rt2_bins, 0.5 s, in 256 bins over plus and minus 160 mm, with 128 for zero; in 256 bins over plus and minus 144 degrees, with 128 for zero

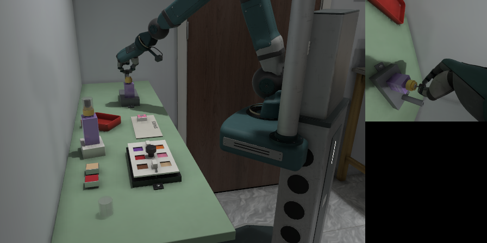R 630 65 940, 48 -43 -77, 65 76 -2, 2, tips 17 35 123, 16 60 125, 7 45 63. Camera -290 989 1218, 54 -76 -36, -82 -57 0

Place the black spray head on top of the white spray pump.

0 127 127 128 130 128 126 255 128 128 128 128 128 128 128 128 128
